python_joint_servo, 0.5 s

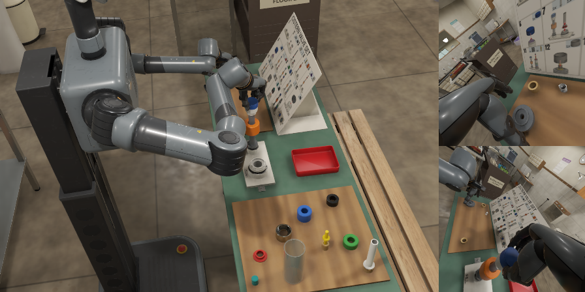R joints 72 42 -80 119 46 -58 54, 482 94 238, 0 -1 -100, 68 73 -1, 35, tips 15 22 123, 26 73 124, 6 73 124, -14 42 57. L joints -13 39 -5 104 1 -73 74, 447 500 58, 0 0 -100, -52 -86 0, 96, tips 17 13 122, 29 -106 123, 6 -107 124, -13 -41 67. Torso joints 777. Base. Camera 282 -1166 1310, 4 71 -70, 99 -14 -8
right.servo_j([1.249, 0.737, -1.401, 2.076, 0.808, -1.014, 0.948])
right.gripper.move(0.035)
right.move_thumb(0.015, 0.022, 0.123)
right.move_index(0.026, 0.073, 0.124)
right.move_middle(0.006, 0.073, 0.124)
right.move_ring(-0.014, 0.042, 0.057)
left.servo_j([-0.230, 0.683, -0.086, 1.814, 0.026, -1.273, 1.300])
left.gripper.move(0.096)
left.move_thumb(0.017, 0.013, 0.122)
left.move_index(0.029, -0.106, 0.123)
left.move_middle(0.006, -0.107, 0.124)
left.move_ring(-0.013, -0.041, 0.067)
torso.move(0.777)
base.move(0.000, 0.000, 0.000)

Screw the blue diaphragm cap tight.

right.servo_j([1.211, 0.531, -1.396, 2.029, 0.606, -1.573, 1.660])
right.gripper.move(0.020)
right.move_thumb(0.021, 0.046, 0.116)
right.move_index(0.025, 0.060, 0.121)
right.move_middle(0.006, 0.060, 0.120)
right.move_ring(-0.013, 0.042, 0.057)
left.servo_j([-0.226, 0.683, -0.089, 1.813, 0.024, -1.277, 1.301])
left.move_middle(0.006, -0.108, 0.124)
